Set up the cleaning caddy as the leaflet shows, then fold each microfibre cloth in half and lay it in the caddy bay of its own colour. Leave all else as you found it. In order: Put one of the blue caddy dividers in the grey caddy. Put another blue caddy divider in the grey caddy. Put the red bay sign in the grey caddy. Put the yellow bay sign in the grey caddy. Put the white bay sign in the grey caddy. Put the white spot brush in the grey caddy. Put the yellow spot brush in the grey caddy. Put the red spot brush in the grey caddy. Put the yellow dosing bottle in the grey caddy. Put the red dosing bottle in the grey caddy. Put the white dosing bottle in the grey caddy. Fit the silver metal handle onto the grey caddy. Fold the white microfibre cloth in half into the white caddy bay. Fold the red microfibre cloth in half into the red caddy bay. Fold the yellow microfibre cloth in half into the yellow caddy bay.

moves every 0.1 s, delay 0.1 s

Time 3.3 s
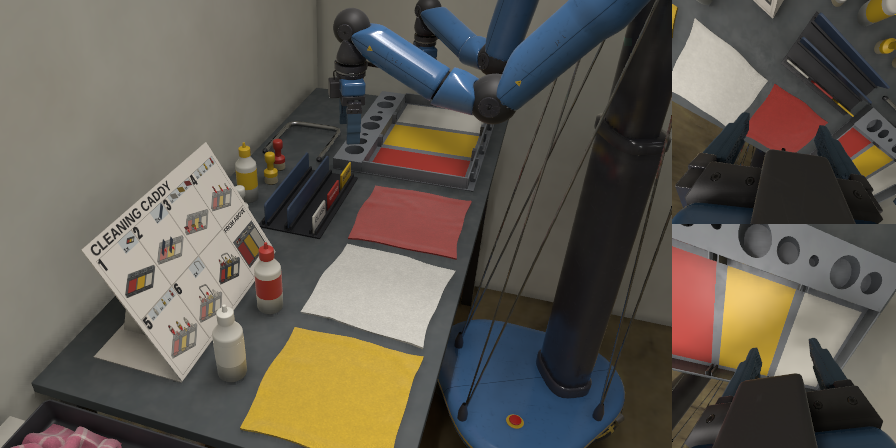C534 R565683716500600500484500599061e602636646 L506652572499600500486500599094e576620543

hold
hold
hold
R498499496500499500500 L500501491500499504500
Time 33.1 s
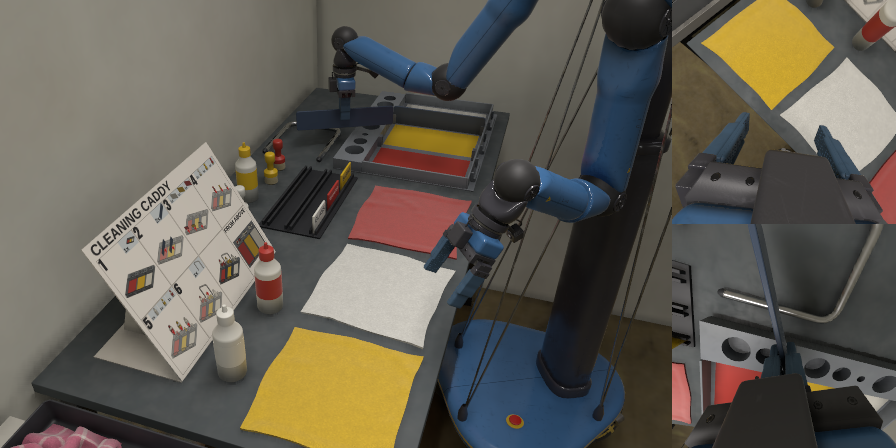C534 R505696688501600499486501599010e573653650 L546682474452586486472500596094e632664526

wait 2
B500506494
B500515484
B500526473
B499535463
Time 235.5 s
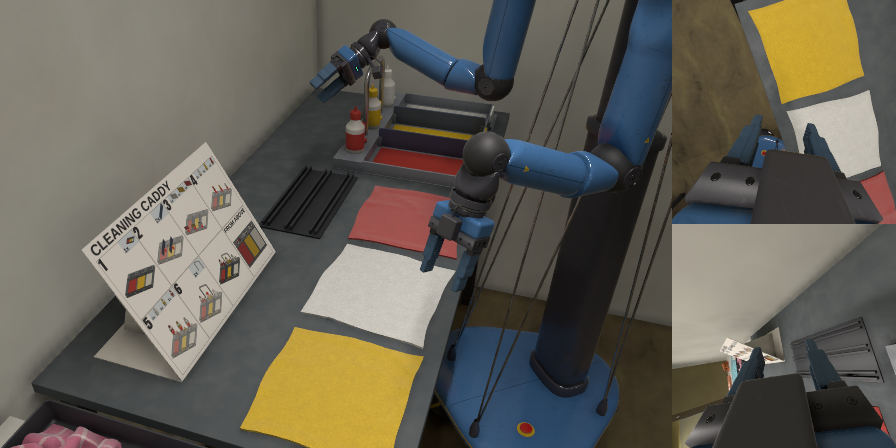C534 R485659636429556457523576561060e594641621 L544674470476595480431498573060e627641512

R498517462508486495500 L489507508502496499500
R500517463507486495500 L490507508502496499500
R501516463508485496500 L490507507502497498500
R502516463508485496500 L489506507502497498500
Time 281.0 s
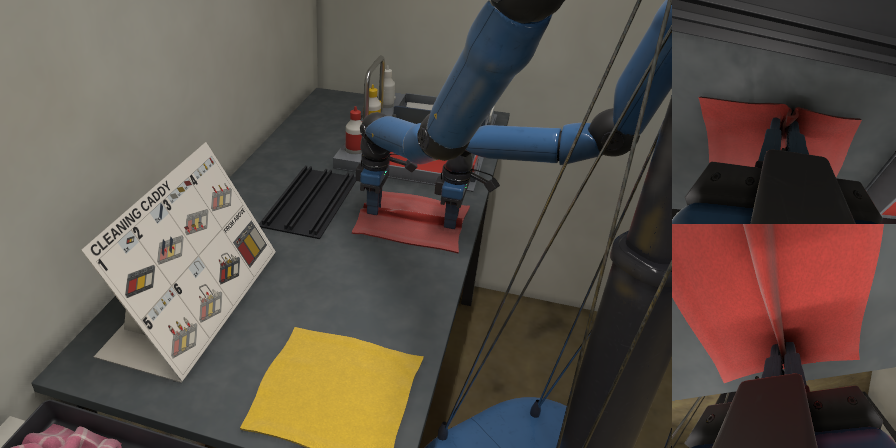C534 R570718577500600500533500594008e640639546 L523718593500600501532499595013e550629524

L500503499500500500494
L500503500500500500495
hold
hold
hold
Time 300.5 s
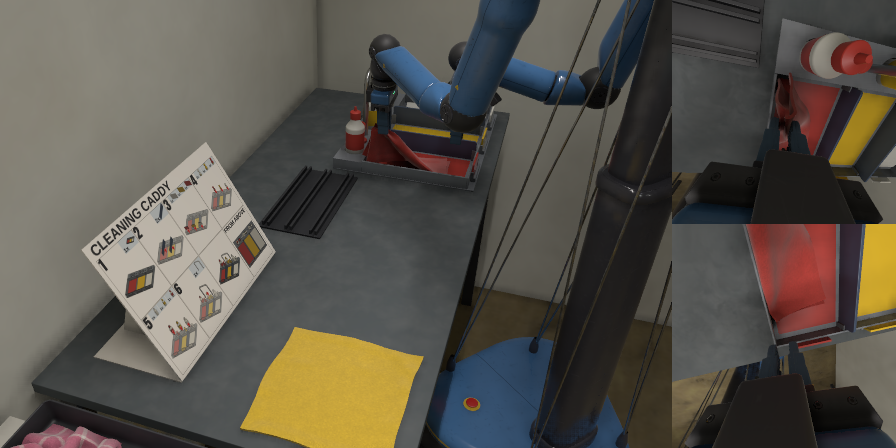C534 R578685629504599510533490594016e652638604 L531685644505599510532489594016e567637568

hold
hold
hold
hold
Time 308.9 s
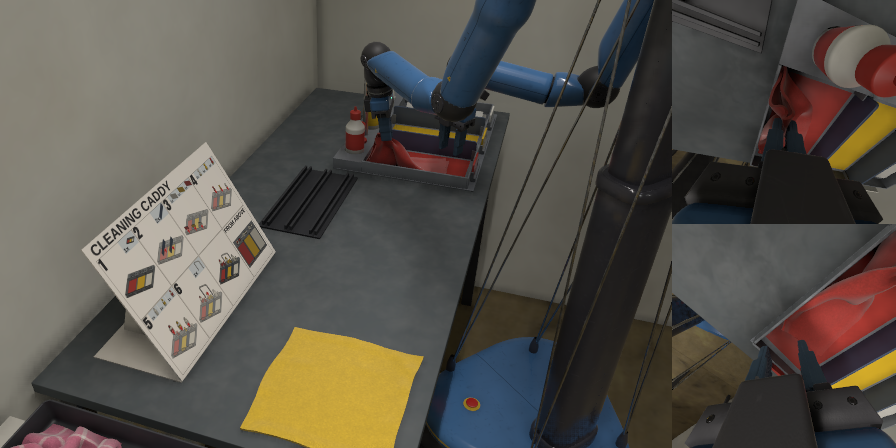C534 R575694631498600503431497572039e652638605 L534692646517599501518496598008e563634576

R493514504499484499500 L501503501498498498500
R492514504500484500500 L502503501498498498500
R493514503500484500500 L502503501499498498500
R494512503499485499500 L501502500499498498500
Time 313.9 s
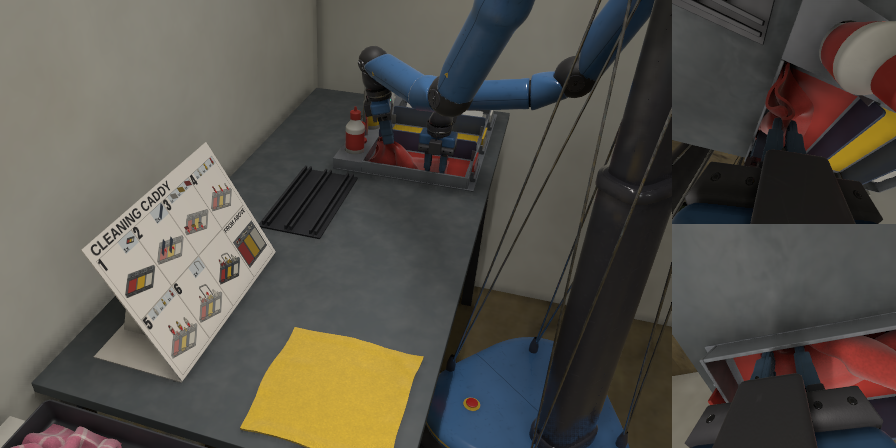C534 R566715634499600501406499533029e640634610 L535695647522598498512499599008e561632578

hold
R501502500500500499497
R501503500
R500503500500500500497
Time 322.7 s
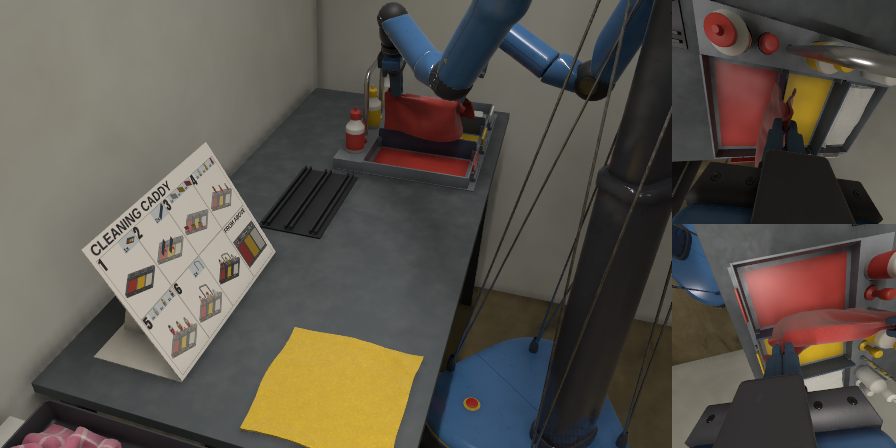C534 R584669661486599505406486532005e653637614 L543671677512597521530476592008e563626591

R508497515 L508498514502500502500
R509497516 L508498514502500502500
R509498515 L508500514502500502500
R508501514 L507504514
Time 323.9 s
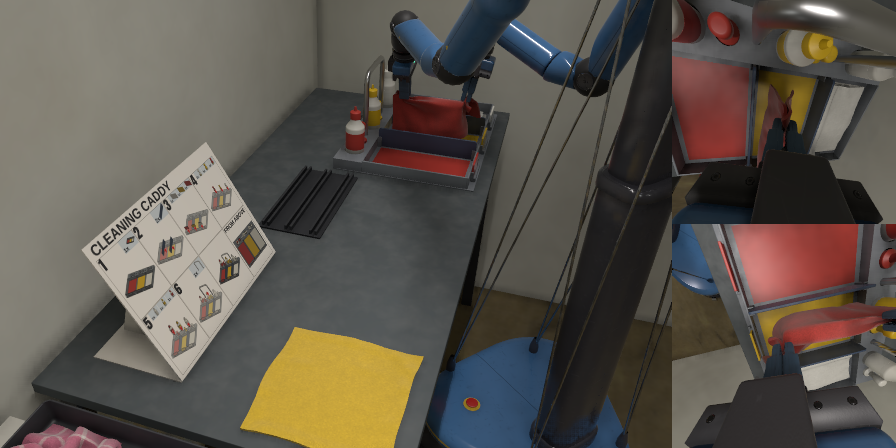C534 R591678676486599505407485532005e655637617 L549681689509597525531474591008e565623597

R495510486 L495509487
R495509486 L495509486
R496509486 L495509487
R496509486 L495509488
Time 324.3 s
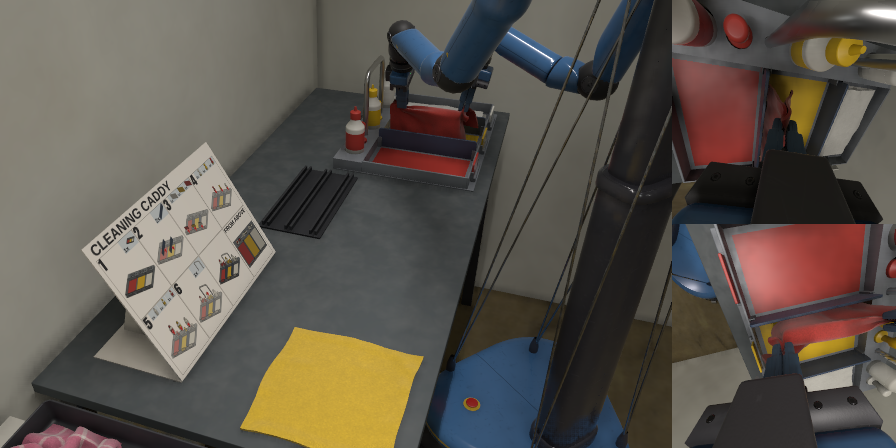C534 R589683670486599506407485532005e656638614 L547686684509596525531474591008e565626592

R495510487 L495509488
R495510487 L494509487
R495509486 L494508488
R495509486 L494509488
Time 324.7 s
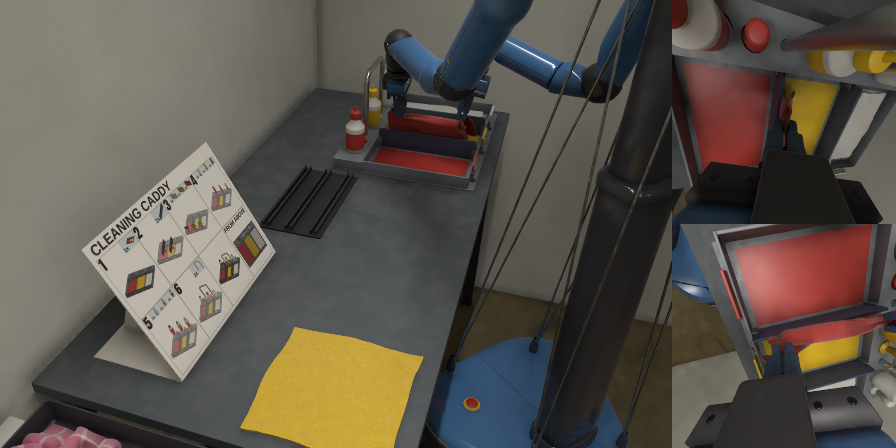C534 R587687665486599506407485532005e657639612 L545689679509596525531474591008e565628589

R496510486 L494509488
R496510487 L495509487
R495510487 L495510487
R494510487 L494510487
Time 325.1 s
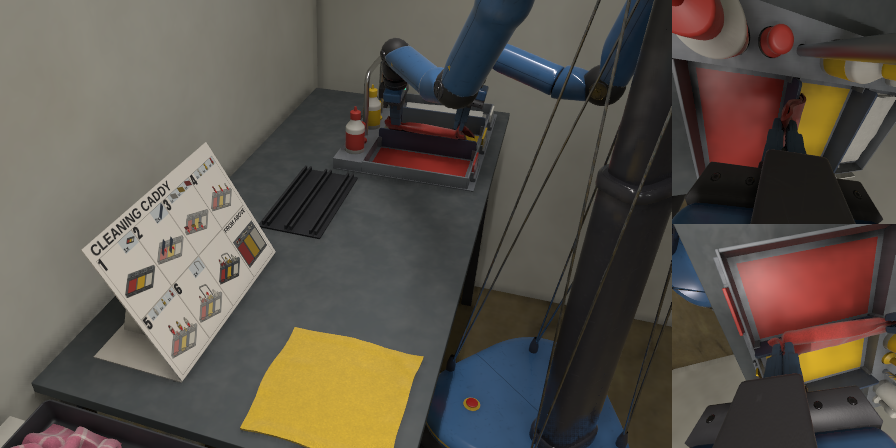C534 R584691659486599506407485532005e658639610 L542693673509596525531473591008e565630584

R494510487 L494510487
R494510488 L494509488
R495511488 L494509488
R495511487 L494510487
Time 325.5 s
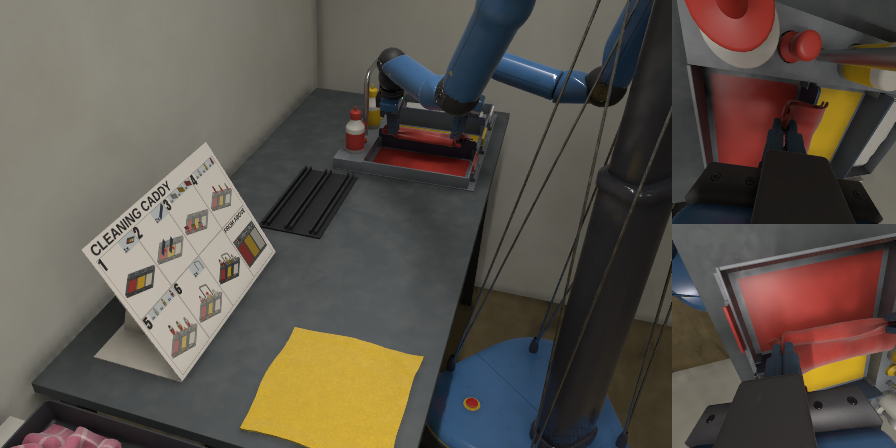C534 R582696653486599506407485532005e658639608 L540698668509596525531474591008e566632580

R494511487 L495510488
R494511487 L495509489
R494510487 L494509489
R494510488 L493509488
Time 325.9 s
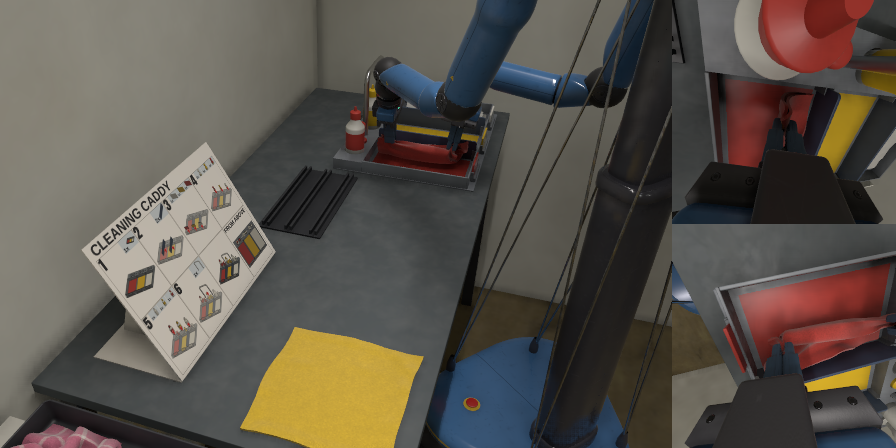C534 R579702647486599506407485532005e658639607 L537703662509596525531474591008e566634575

R495511488 L494510488
R495512488 L494510488
R495513487 L495510488
R494512488 L495510489
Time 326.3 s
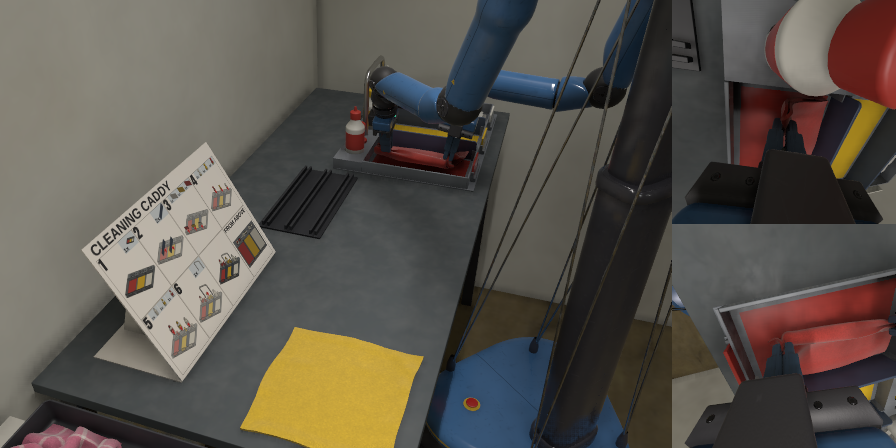C534 R576707642486599506407485532005e657639606 L534707656509596525531474591008e566635572

R495512489 L495511489
R496511490 L495511491
R496509492 L496510493
R497507494 L497507495
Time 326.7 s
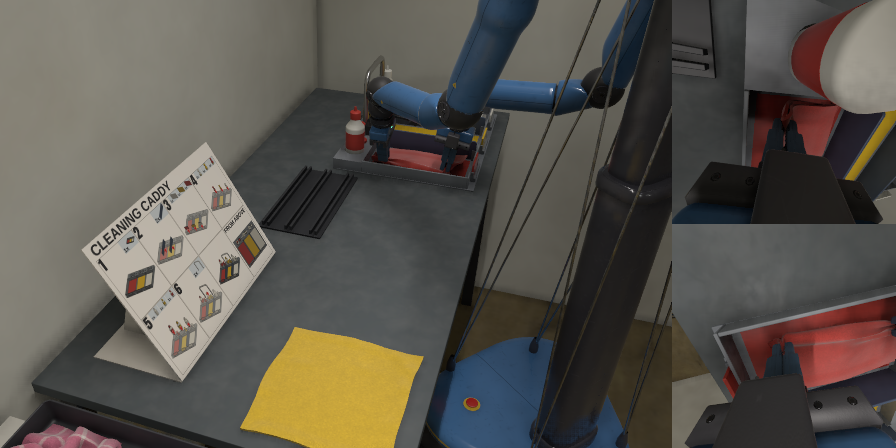C534 R574712637486599506407485532005e656639606 L532712652509596525531473591008e566636570

R498506496 L498504497
hold
L499501499
hold
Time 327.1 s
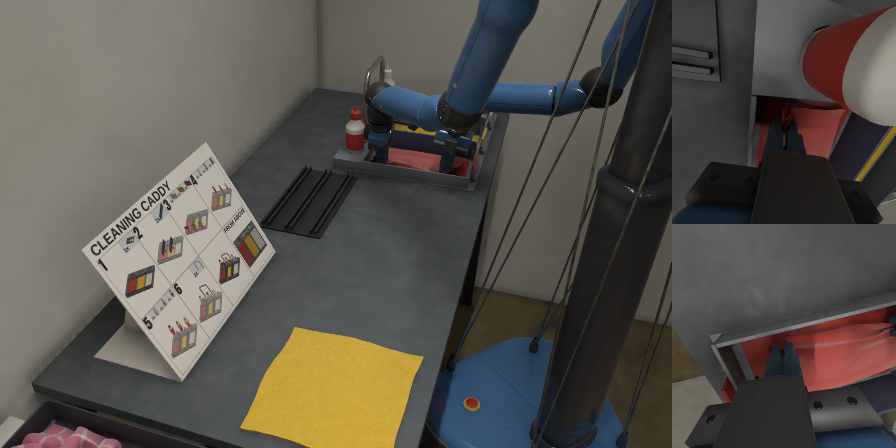C534 R573714636486599506407485532005e655639606 L532714651509596525531473591008e566636570

hold
R499503498499500501534
R500502498
R500501498
hold
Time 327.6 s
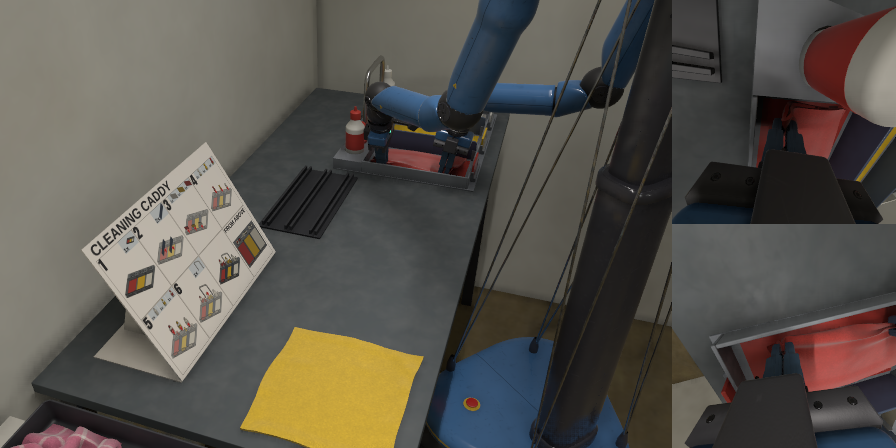C534 R573714636485599506407484532012e655639606 L532714651509596525531473591008e565636570

R499499500
hold
hold
R501501500
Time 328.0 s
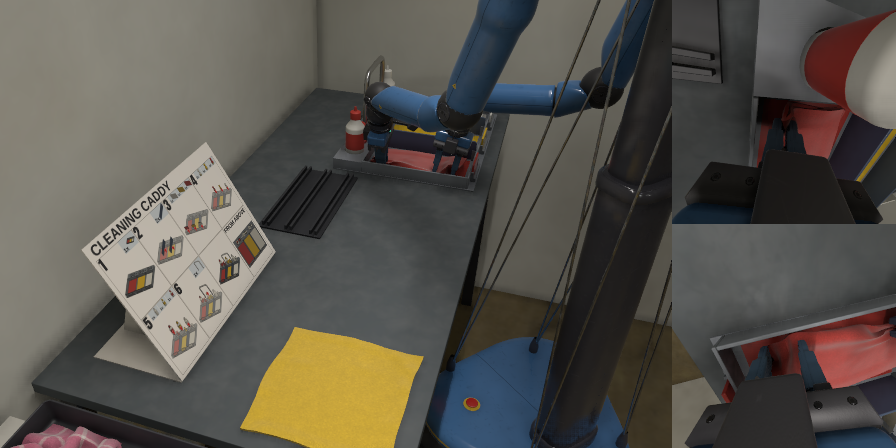C534 R573714636485599505407484532039e655639606 L531714651509596525531473591008e565636570

R501501500
R502501499
R502500499
R502500499
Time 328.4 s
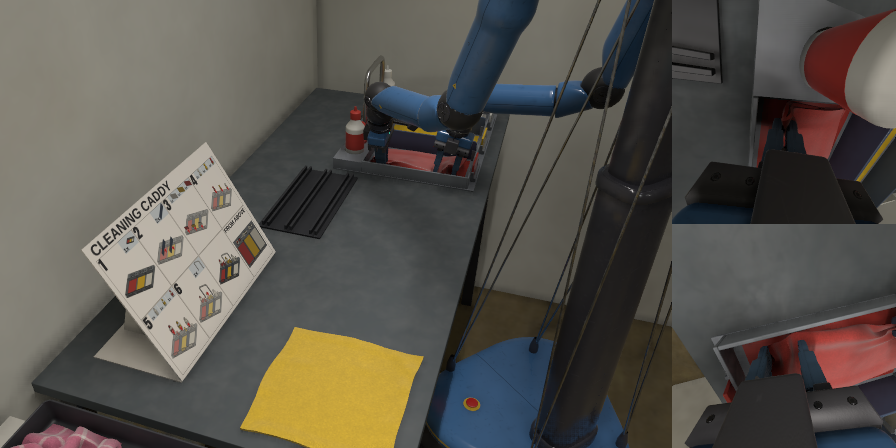C534 R574714635485599505407484532039e656639605 L531714651509596525531473591008e565636570

R503500499
R503500499
R503501499
R503501499
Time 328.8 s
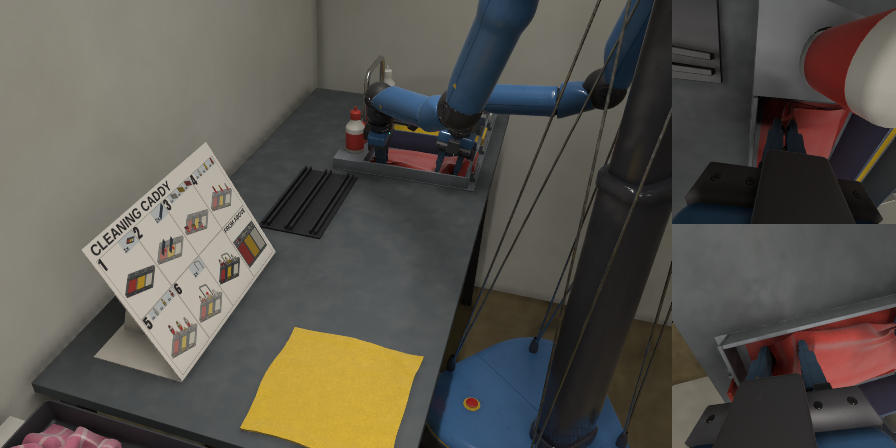C534 R575715635485599505407484532039e657639605 L531714651509596525531473591008e565636570

hold
R501500500
R501501500
hold
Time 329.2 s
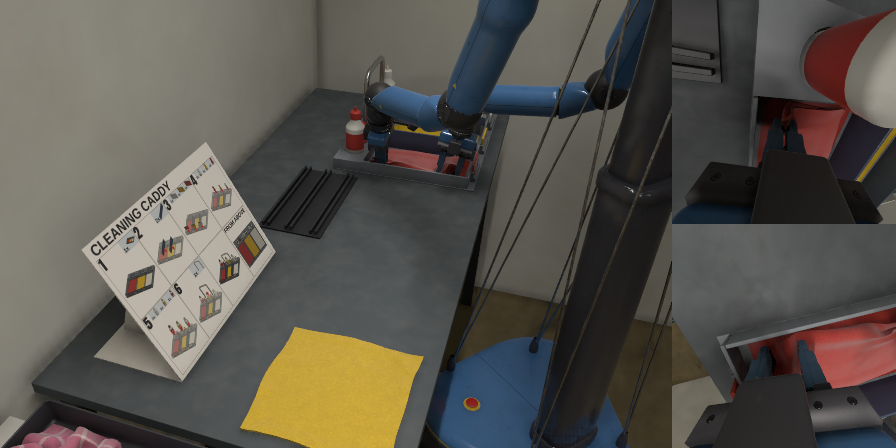C534 R575715635485599505407484532039e657640605 L531714651509596525531473591008e565636570

hold
hold
R502492501500500499508
R505484502
R505483504500504500500
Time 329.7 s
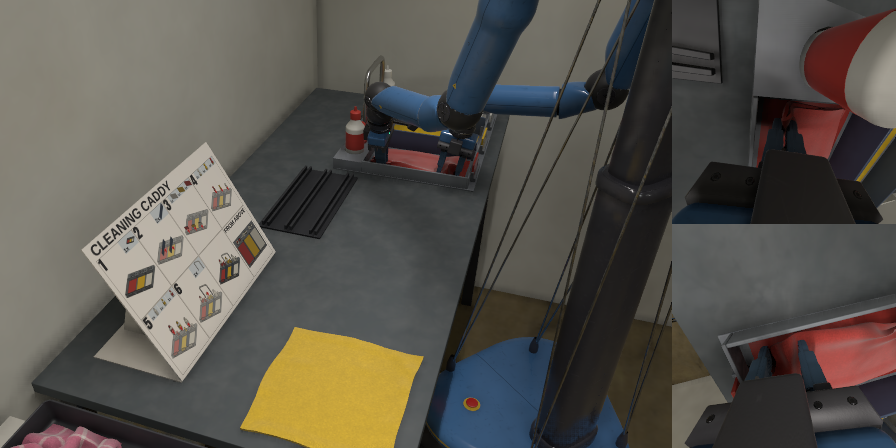C534 R576712635486599505407485532039e659640604 L531714651509596525531473591008e565636570

R505486505499509500500
R504491505498513500500
R503496504498516501500
R502498503498517501500
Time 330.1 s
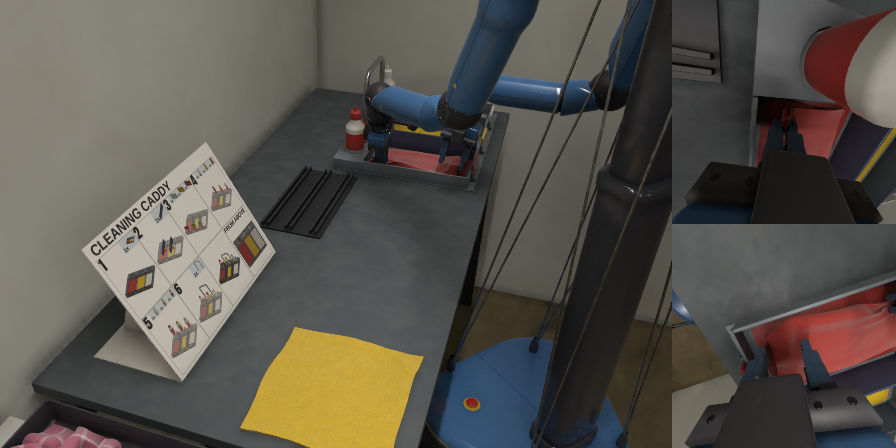C534 R578707637486599506413485547047e660640604 L531714651509596525531473591008e565636570

R501498502497517501500
R501498503497517501500
R502498503498517500500
R502498504498517500500
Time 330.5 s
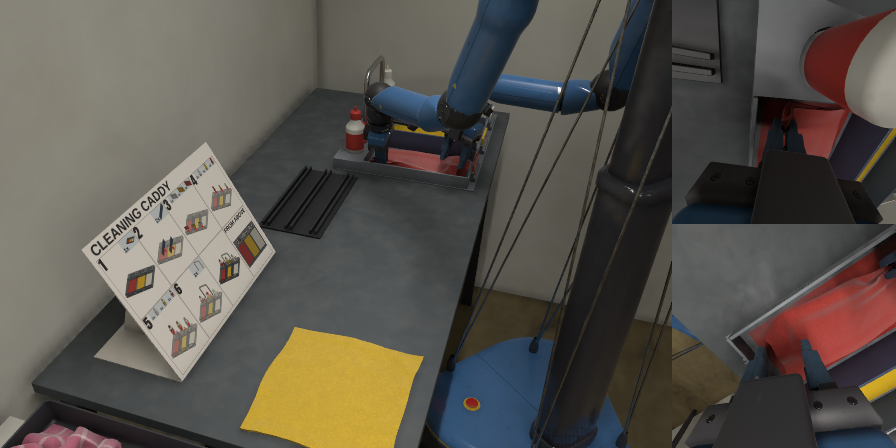C534 R579707638486599505426486566047e661640604 L531714651509596525531473591008e565636570

R502499504498517501500
R502499504497517501500
R502498503497517500500
R502497503498517500500
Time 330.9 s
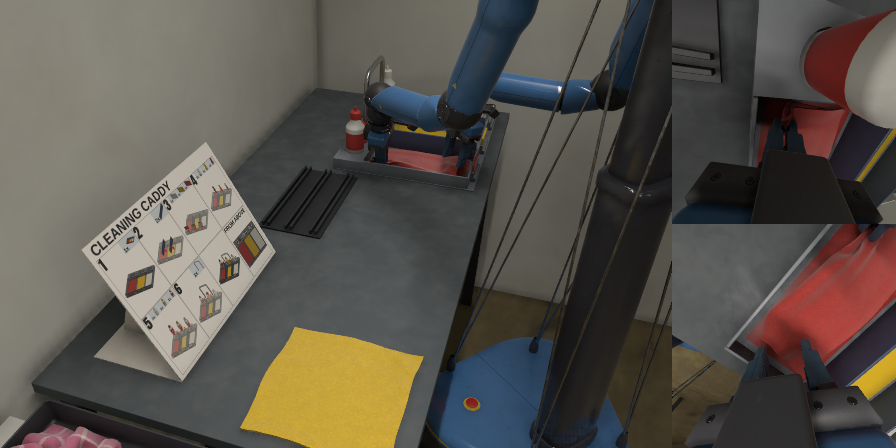C534 R580706640486599505447488584047e661640605 L531714651509596525531473591008e565636570

R502498504498517501500
R502498504498517501500
R502498504498517501500
R502498503498517501500
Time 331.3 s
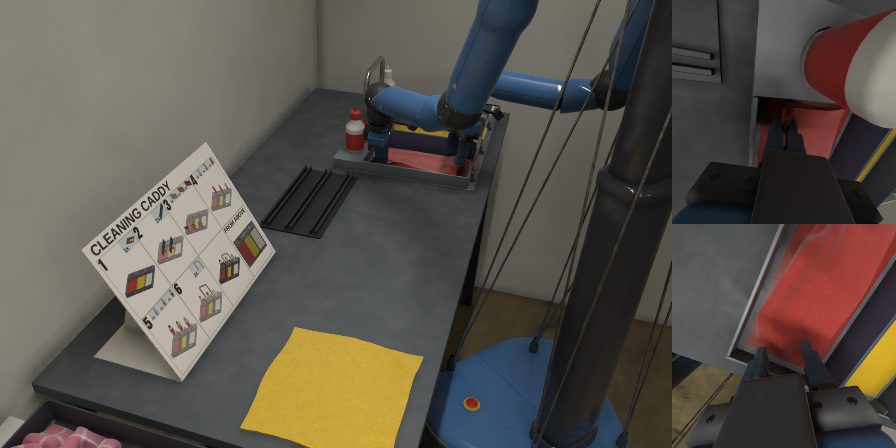C534 R581705642487599506471491595047e661640605 L531714651509596525531473591008e565636570

R502498503497517501500
R502499503497517500500
R502499503498517500500
R502499504498517501500
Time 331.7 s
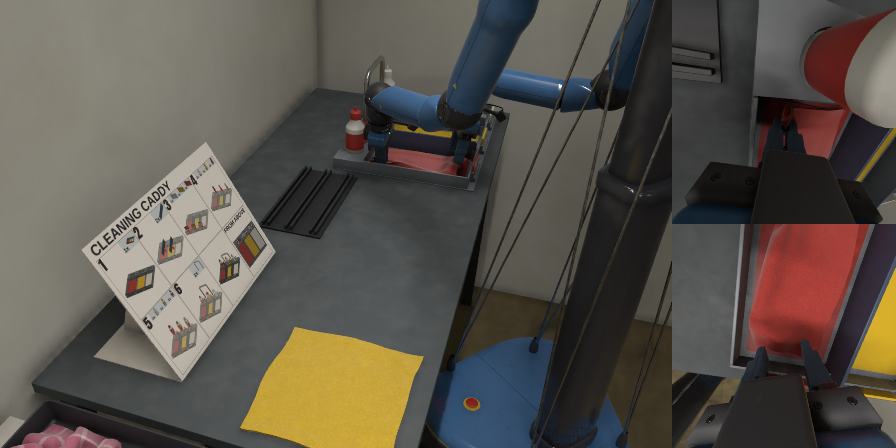C534 R582704643487599505497495600047e661640605 L531714651509596525531473591008e565636570

R502499504498516501500
R502498503498515500500
R502498503498513500500
R501499502498509501500
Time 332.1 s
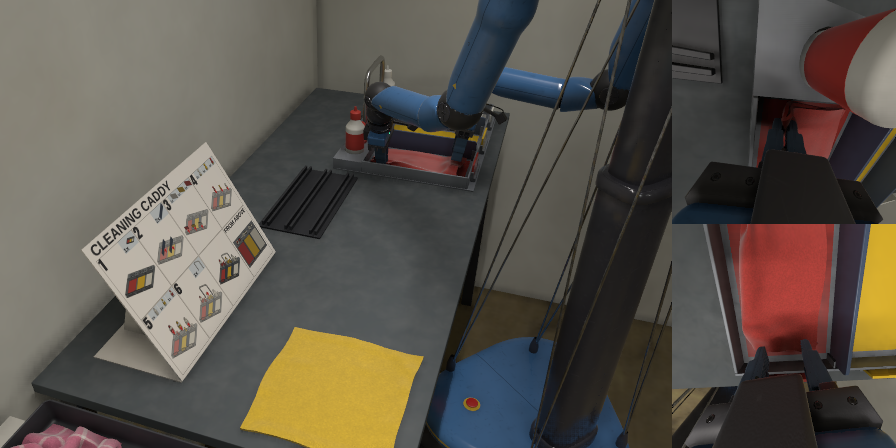C534 R583704645488599505525498597047e661640605 L531714651509596525531473591008e565636570

R500499501499506501500
R500499500500503500500
R500500500
hold
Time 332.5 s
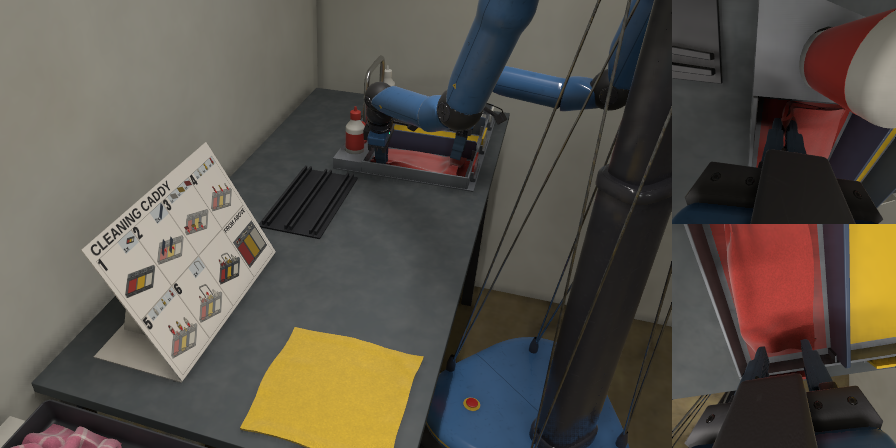C534 R583704645488599505532500595047e661640605 L531714651509596525531473591008e565636570

hold
R500501501500500499503
R500503503499500498500
R500506504499500497500
R500508505499500495495
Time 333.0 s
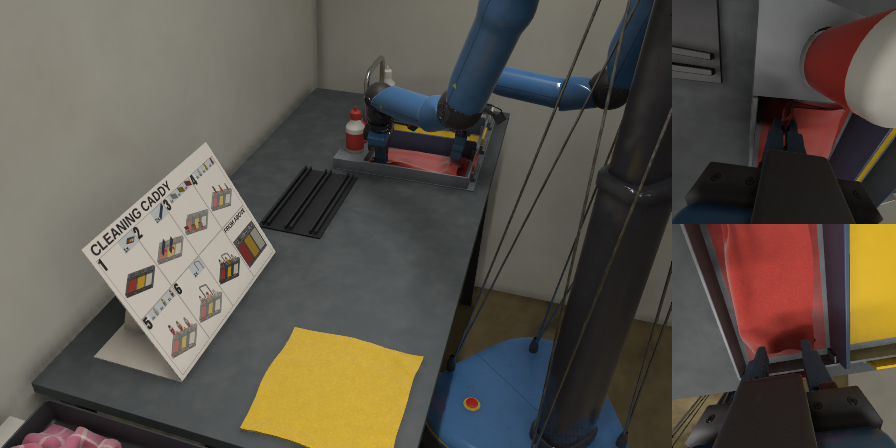C534 R583704646489599504532500595050e660640606 L531714651509596525531473591008e565636570

R500508506498500495500
R500509506498500495500
R499509506498500495505
R499509506499500495500
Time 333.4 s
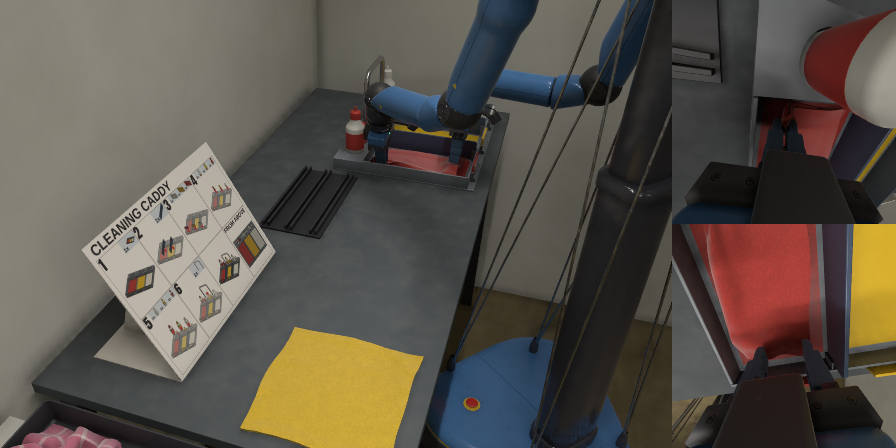C534 R583709649497600501532500595047e653638610 L531714651509596525531473591008e565636570

R500508503
R500507501
R500506500
R500503500
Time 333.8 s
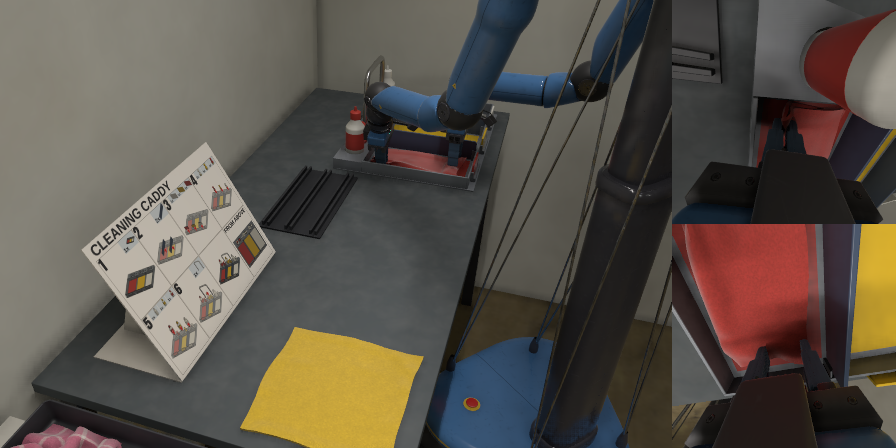C534 R583712650501600501532499595045e651637612 L531714651509596525531474591008e565636570

R500501500
hold
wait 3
R500501499
R500502500
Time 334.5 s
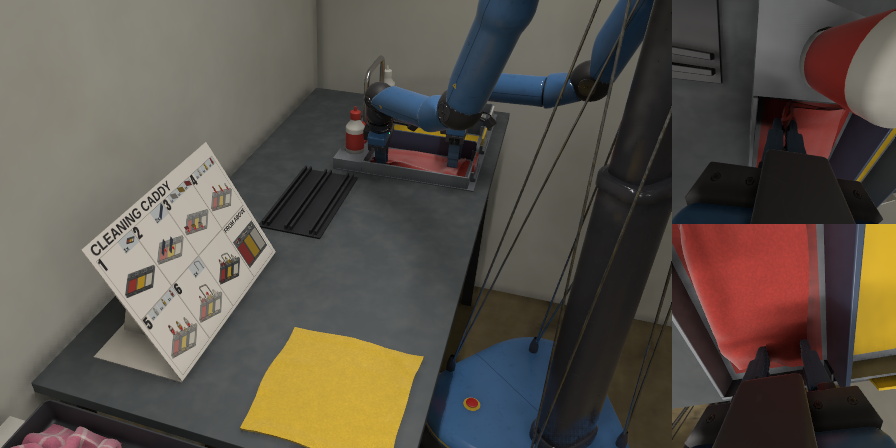C534 R583713650501600501532499595045e650637612 L531714651509596525531473591008e565636570

R500503500
hold
R500502500
hold
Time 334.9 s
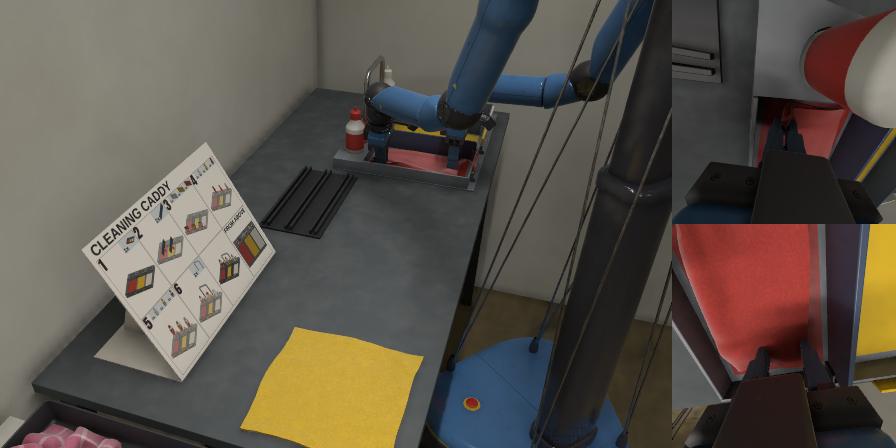C534 R583714650501600501532499595045e650637612 L531714651509596525531473591008e565636570

R500501500
R500501500
R500502500
hold
hold
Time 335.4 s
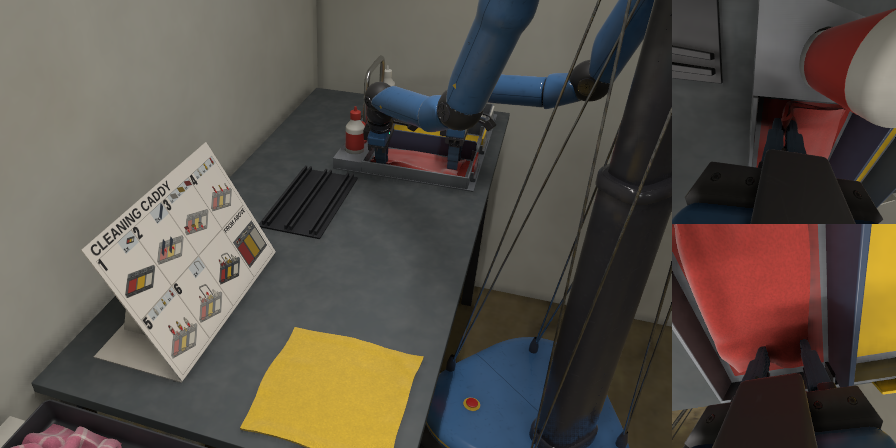C534 R583715650500600501532499595045e650637612 L531714651509596525531473591008e565636570

R500501500500500500497
hold
R500502500
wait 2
R500502500500500500497
hold
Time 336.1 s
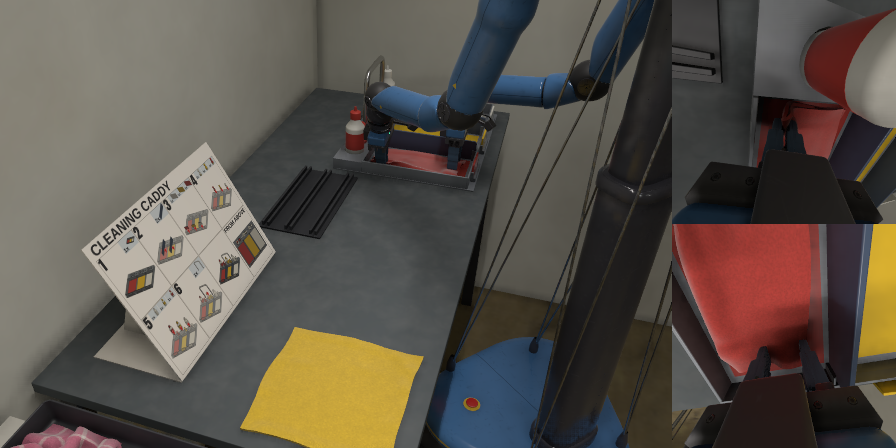C534 R582715650500600500532499595042e650637612 L531714651509596525531473591008e565636570

R500501500500500499497
R500502500
R500502500500500500497
hold
